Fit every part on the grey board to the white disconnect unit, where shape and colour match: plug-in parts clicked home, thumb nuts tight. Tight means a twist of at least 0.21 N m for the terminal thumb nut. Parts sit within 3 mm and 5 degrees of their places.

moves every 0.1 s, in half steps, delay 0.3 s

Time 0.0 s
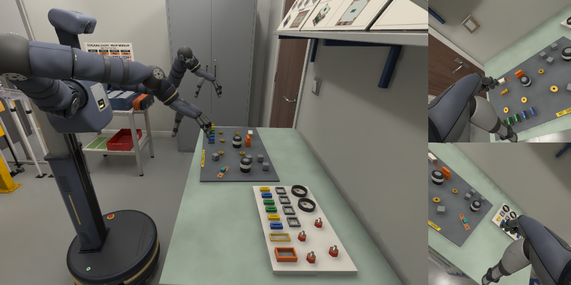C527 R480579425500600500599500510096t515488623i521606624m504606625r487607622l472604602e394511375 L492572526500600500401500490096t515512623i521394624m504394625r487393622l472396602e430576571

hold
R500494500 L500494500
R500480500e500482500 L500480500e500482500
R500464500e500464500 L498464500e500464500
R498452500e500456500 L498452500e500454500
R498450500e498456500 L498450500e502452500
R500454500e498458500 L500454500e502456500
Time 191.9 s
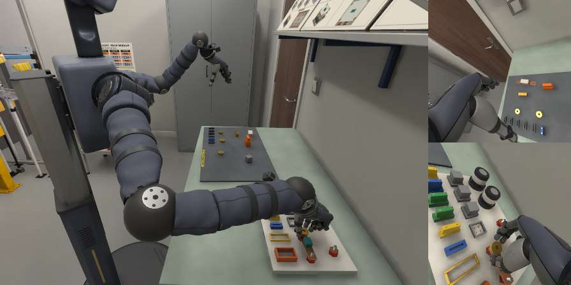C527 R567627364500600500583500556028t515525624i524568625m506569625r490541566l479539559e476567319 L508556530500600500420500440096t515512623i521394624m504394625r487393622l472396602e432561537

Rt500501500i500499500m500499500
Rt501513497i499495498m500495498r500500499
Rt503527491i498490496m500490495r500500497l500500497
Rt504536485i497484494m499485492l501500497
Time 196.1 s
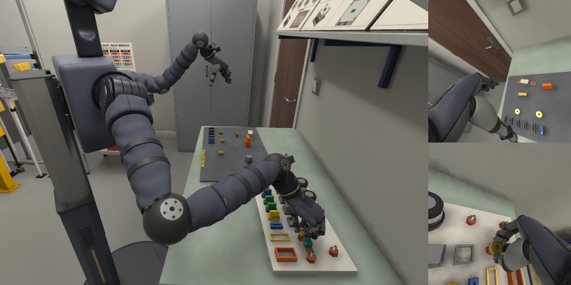C527 R567627364501600500587500451016t510530623i523562625m505562625r490543556l478542551e480578327 L508556530500600500420500440096t515512623i521394624m504394625r487393622l472396602e432561537

R500500502500484502500t500498500i500503500m500503500
R500500502500462500500t501497500i500504500m500503500e484478479
R500500500500438500500t502494500i500507500m500507500r500499502l500499501
R498500498500428500500t505495500i500505500r500499504l501498503
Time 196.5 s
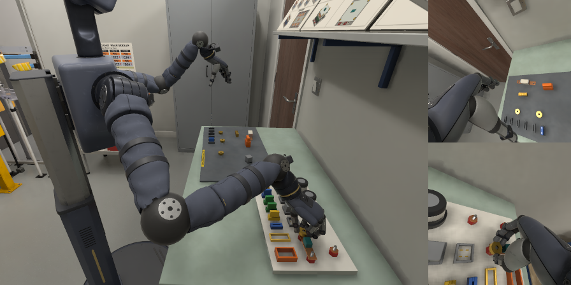C527 R567627364500600500590500456019t508528624i524563625m505563625r490543556l478542551e479577326 L508556530500600500420500440096t515512623i521394624m504394625r487393622l472396602e432561537

R498500498500432500500t505497500m501504500l501498506
R500500500500458500500t504500500r500499506l500500504
Rr500500504l500500502
Rr500501503l500500502
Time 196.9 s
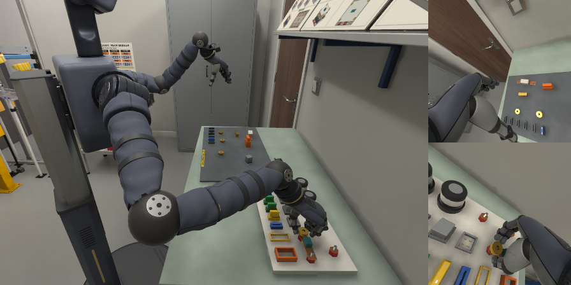C527 R567627364500600500600500496031t511523624i524569625m505569625r490542558l478541552e475572321 L508556531500600500420500440096t515512623i521394624m504394625r487393622l472396602e432561537

Rr500500502
Rt501503500i500497500m500496500r500499503l501499503
Ri500496500m500495500
Rt500503500i500496500m500495500
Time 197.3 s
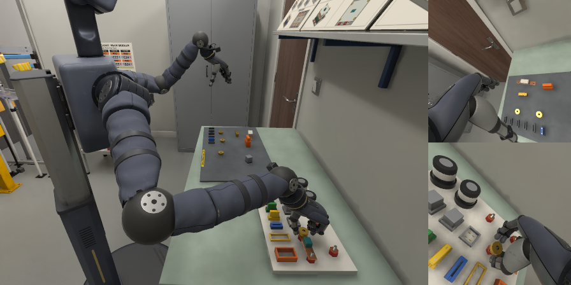C527 R567628364500600500599500514032t514523624i524570625m506570625r490541563l478540557e474569320 L508556530500600500420500440096t515512623i521394624m504394625r487393622l472396602e432561537

Rt500503501i500496500m500495500
R500498500i500496500m500495500
Rt500504500i500496500m500499500
Rt500499499i500495500
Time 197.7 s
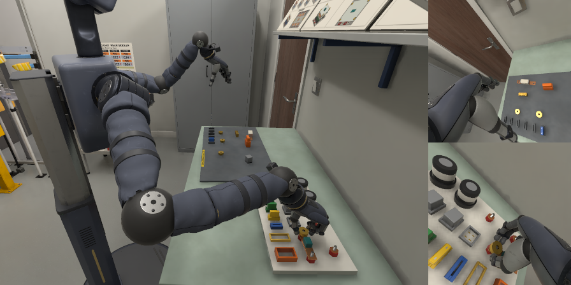C527 R567628364500600500599500514025t515525624i524566625m506566625r490541566l479539559e474569320 L508556530500600500420500440096t515512623i521394624m504394625r487393622l472396602e432561537

R498500500500508500500t501509498i499497499m500495498
R500500500500520500500t502521494i498492497m499488495r500500497l500500498
R500500500500526500500t502527491i498489495m499486494l501500497
R500498500500530498500i498489496r500500497
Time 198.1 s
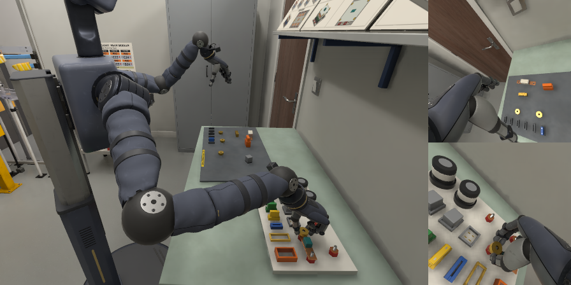C527 R567627364500600500599500513022t515526624i524563626m506564626r490541566l479539560e474569320 L508556530500600500420500440096t515512623i521394624m504394625r487393622l472396602e432561537

R500498500500532498500t504525492r500500497l501501497
R500498498500530500500t506528490i498488496m500486494r500500497e512506508
R500498498500530500500t508531488i497486495m500484493r500500497l500500498
R500498498500530500500t509534486i497484494m499483492r500500497l500500498
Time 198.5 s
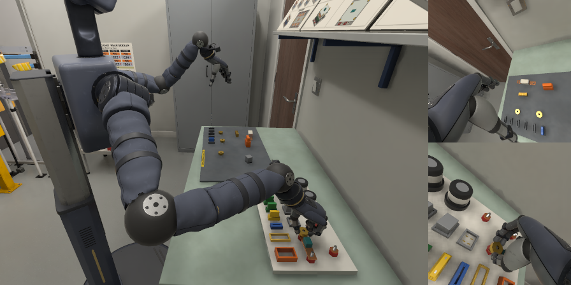C527 R567627364500600500600500496018t513529624i524562625m506563625r490540563l479539557e475572321 L508556531500600500420500440096t515512623i521394624m504394625r487393622l472396602e432561537

R500498500500530500500t510534486l500500498
R500500502500530500500r500501497l500501498
R500500500500530500500t512533486i497484494l500501498
R500498500500528500500
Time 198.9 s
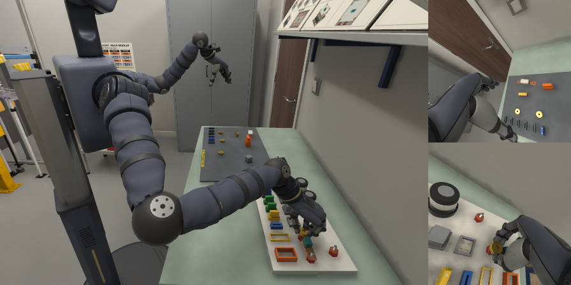C527 R567627364500600500596500473017t511530624i524562625m507562625r490540560l479539554e477574323 L508556530500600500420500440096t515512623i521394624m504394625r487393622l472396602e432561537

R500498500500518500500t515533485r499501499l500501499
hold
hold
R500500500500498502500t513526491i498488496m500488495r500501499
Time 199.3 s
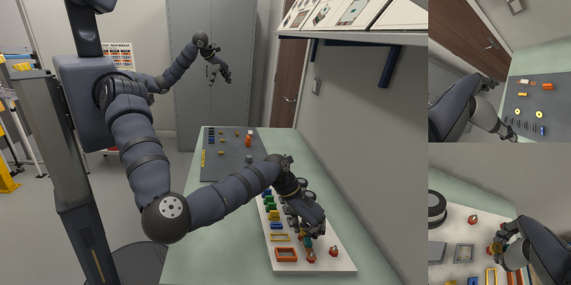C527 R567627364500600500588500453016t508530623i524561625m505561625r490541557l479540552e480577327 L508556530500600500420500440096t515512623i521394624m504394625r487393622l472396602e432561537

R500500500500494502500t505509498i499496498m500496498r501500500
R500498500500492500500t500499500i500501500m500501500
R498496502500492500500t500498500i500502500m500502500r500499500e499488494
R496478513500498500500t500497500i500503500m500503500
